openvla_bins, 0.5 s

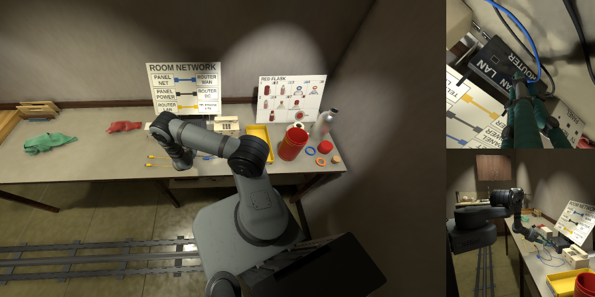R -191 -59 1042, -2 -41 91, 1 91 41, 18. Base. Camera 896, 0 -55 -84

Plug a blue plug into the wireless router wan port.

128 119 134 128 128 128 0 128 128 128
